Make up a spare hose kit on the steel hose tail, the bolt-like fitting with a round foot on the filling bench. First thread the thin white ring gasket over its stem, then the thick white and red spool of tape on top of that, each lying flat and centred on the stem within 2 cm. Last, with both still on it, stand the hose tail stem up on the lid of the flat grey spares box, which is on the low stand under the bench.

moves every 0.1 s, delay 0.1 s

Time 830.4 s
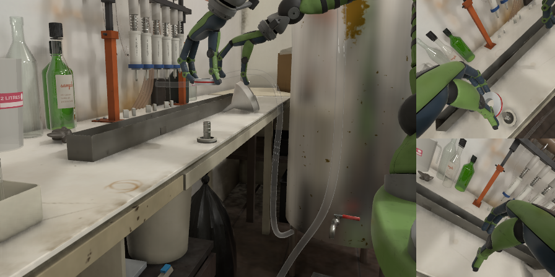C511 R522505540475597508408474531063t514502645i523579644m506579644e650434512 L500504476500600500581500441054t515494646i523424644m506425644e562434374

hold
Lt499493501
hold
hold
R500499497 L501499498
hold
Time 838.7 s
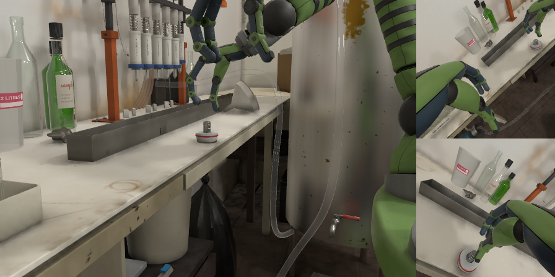C511 R501518475475597508408474531035t515516646i523566644m506566644e616434508 L513492380500600500583499444068t514500645i523417644m506418644e611445312

R500529501
R500525501
R501520501
R501515501
R501512501
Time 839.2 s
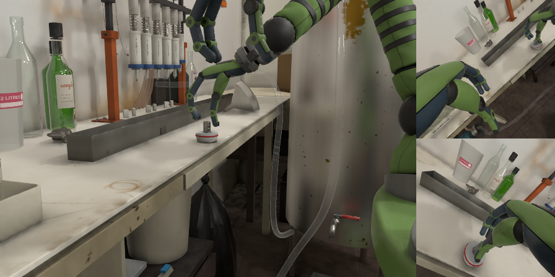C511 R501528475476597508408474531035t515516646i523566644m506566644e611435508 L513492380500600500583499444068t514500645i523417644m506418644e611445312

R501508501
hold
hold
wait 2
Rt500505500i500495500m500495500
R501501501
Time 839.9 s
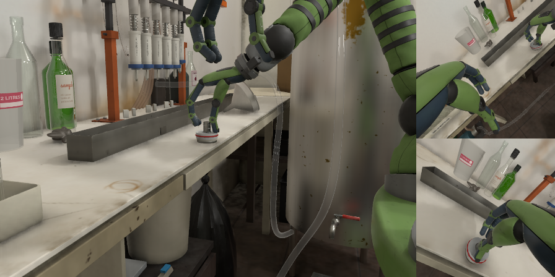C511 R501531476476597508408474531035t515516646i523566644m506566644e609435508 L513492380500600500583499444068t514500645i523417644m506418644e611445312

Rt500505500i500495500m500495500
Rt500505500i500495500m500495500
R500500501t500505500i500495500m500495500
Rt500505500i500495500m500495500
Rt500505500i500495500m500495500
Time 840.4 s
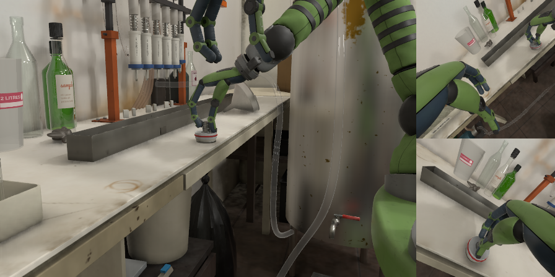C511 R501532476476597508408474531020t515523647i523558644m506557644e609435508 L513492380500600500583499444068t514500645i523417644m506418644e611445312

R500498501t500499500i500495500m500500499
R500489502500499500500t500507500i499496498m500497498
R500478504500497500500t501523499i498489494m500493496
R501466508500492500500t502537496i497482491m500488495
R503461513500487500500t502528498i497486494m500490496
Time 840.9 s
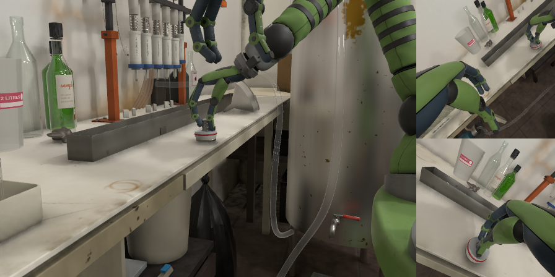C511 R501530476476597508408474530013t515527647i523553643m506556644e610435508 L513492380500600500583499444068t514500645i523417644m506418644e611445312

R508465518500482500500t503528497i496485493m499488495
R515471521500479500500t504531495i496483492m499486493
R528480524500478501500t505535494i496481490m500485492
R541487524500479501500t505537493i496480489m500484492
R553492522500483501500t505536494i496480490
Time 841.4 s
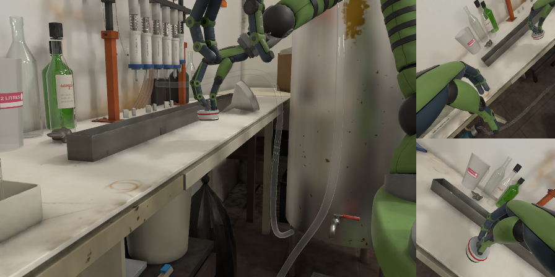C511 R504518482475597503404475510010t513530647i523552643m506556644e625433511 L513492380501600500583499444068t514500645i523417644m506418644e611445312

R560495519500487501500i496481490
R562498514t505533495i496482491m500485492
R561500510t506530496i496486493m500485493
R553501506t506528497i497487494
R542502504t506526497i497488494
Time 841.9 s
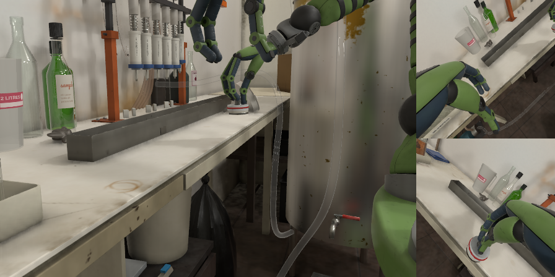C511 R525516489473596499404473494008t513531646i524550642m505557645e650433510 L513492380501600500583499444068t514500645i523417644m506418644e611445312

R527501502t506525497
Rt505525497
hold
Rt503525497m501486493
Ri496489495
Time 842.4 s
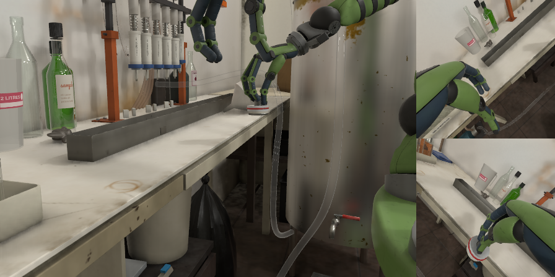C511 R536517490474596499404474494008t515531647i524551642m504557644e662435509 L513492380500600500583499444068t514500645i523417644m506418644e611445312

Rt503524497
hold
R500502500 L501501500
R500505500t503526497i498488494e500505500 L501505500e501506499
R501510500e500511500 L501510500e501511499
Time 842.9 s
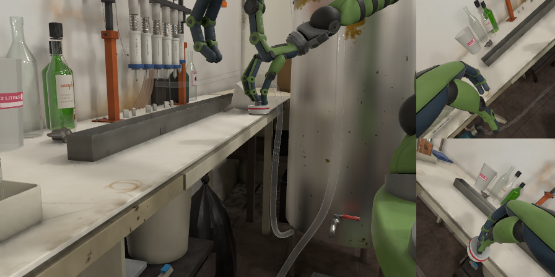C511 R536517490474597499404474494009t515530646i522551643m505557645e662435509 L513492380500600500583500444068t514500645i523417644m506418644e611445312

R501515500e501518500 L500516500e501518499
R501520500e501523500 L500521500e500523500
R500526500e500526500 L500526500e501527500
R500531500e498528500 L500531500e501529500
R500536500e497528498 L501535500e501530499
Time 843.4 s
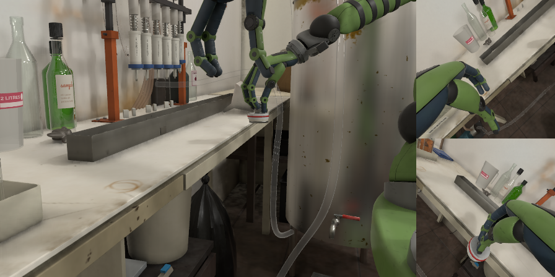C511 R536523490474597499404474494008t515530646i523551642m505557645e662441509 L513498380500600500583500444068t514500645i523417644m506418644e611451312

R500535500e497528498 L501535501e501530499
R501533500e498529498 L501533500e501530499
R501530500e499529499 L500530501e501530500
R501528500e501530500 L500528500e501530500
R500528500e500530501 L500528500e501530500
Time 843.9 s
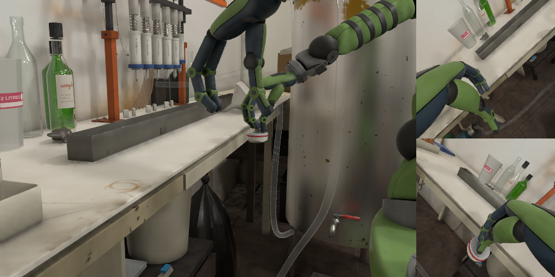C511 R536536490474597499404474494008t515530646i523551642m505557645e661452508 L513511380500600500583500444068t514500645i523417644m506418644e611462312

R500529500t502526497i498489495m500485492e500530500 L501529500e501530500
R500529500e500530501 L501529500e501530500
R501530500e500530500 L501530500e501530499
R501529500e500530500 L500529500e500530499
R501529500e500530500 L500529500e500530499
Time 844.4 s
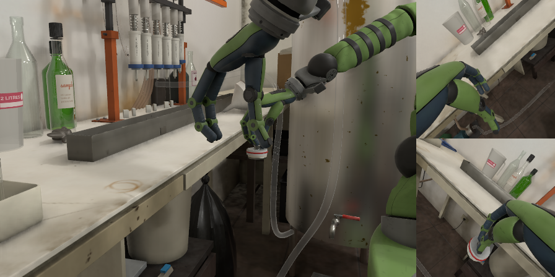C511 R536547490474597499404474494008t515531647i523550642m505557644e661463508 L513522380500600500583500444068t514500645i523417644m506418644e612474312

R500529500e500530500 L500530501e500530500
R500529500e500530500 L500529501e501530500
R500529500e500530500 L501529501e501530500
R500530500e500530500 L501529500e501530500
R501529500e500530500 L501529500e501531499
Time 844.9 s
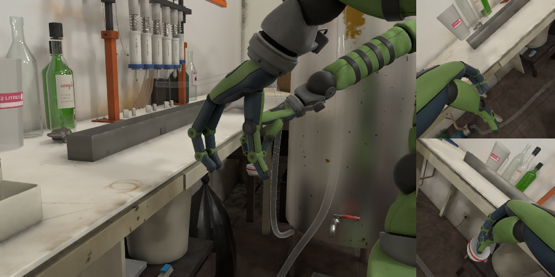C511 R536558490474597499404474494008t515531647i523550642m505557644e661474508 L513533380500600500583500444068t514500645i523417644m506418644e611485312

R501530500t501525497i497490496m501484492e500530500 L500530500e501531499
R501529500e500530500 L500529500e500531499
R500529500e500530500 L500530500e501530500
R500529500e500530500 L500530500e501530500
R500529500e500530500 L500530500e501530500
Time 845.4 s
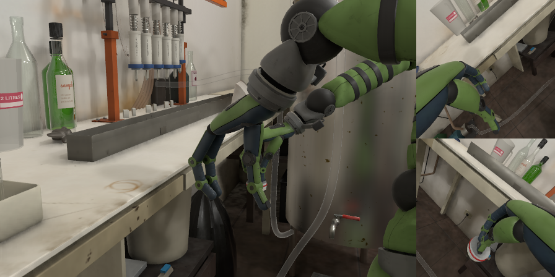C511 R536569490474597499404474494008t515531647i522551643m506557645e661486508 L513544380500600500583500444068t514500645i523417644m506418644e611496312

R500529500e500530500 L500529500e501530500
R500529500t502524497i498491496e500530501 L500528500e501531500
R501529500e500531501 L501529500e501531499
R501529500e501531501 L501529500e501531499
R501530500e500530500 L501530500e501531499
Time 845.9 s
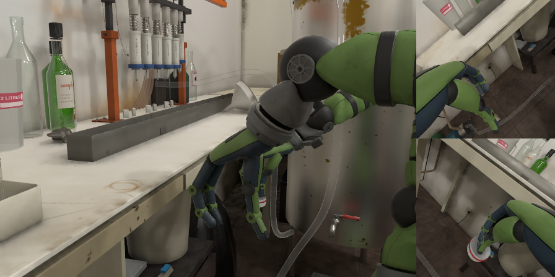C511 R536581490474597499404474494008t514530646i522551643m506557645e661497508 L513556380500600500583500444068t514500645i523417644m506418644e611507312

R500529500t502523498i499492497e500530500 L500529500e501530500
R500529500e500530500 L500529500e500530500
R500527500e501531501 L500527500e500530500
R500524500e503532502 L500524501e500530500
R500519500e503527502 L500519501e500526500
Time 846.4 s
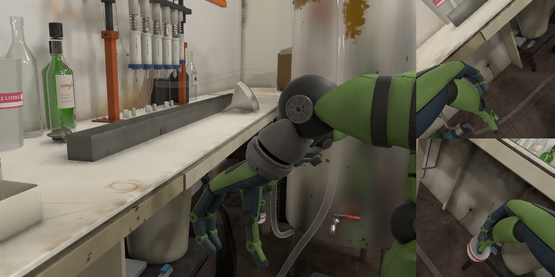C511 R536592490474597499404474494008t515530647i523550643m506557645e661508509 L513567380500600500583500444068t514500645i523417644m506418644e611519312

R500513500e502520501 L500514501e500519500
R501508500e501511501
Re500504500
hold
L501501500
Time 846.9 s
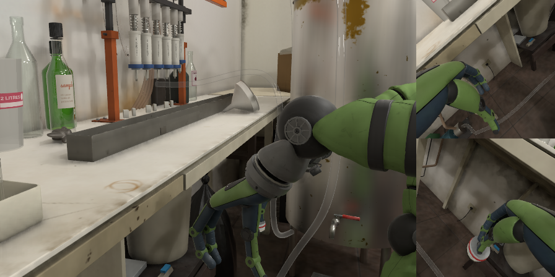C511 R536597490474597499404474494008t515530647i523550643m506557645e662516509 L513572380500600500583500444068t514500645i523417644m506418644e611525312

hold
hold
hold
R489505505500501500500
R478511509500503500500
R468516513500505500500
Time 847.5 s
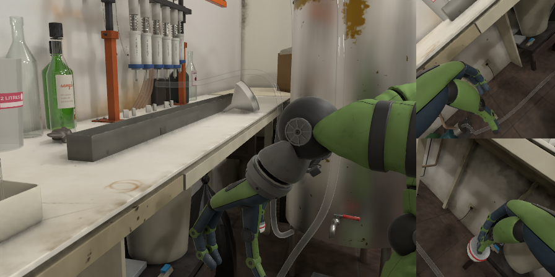C511 R535598490474597499404474494008t515530647i523550643m506557645e662515509 L513572380500600500583500444068t514500645i523417644m506418644e611525312

R466518514499505500500i498494497m499484490
R466518515499505501500
R466518516500505501500
R464520517500505501500t502526497i498492497m500483491
R462521518500505502500t502528496i498490496m500482490
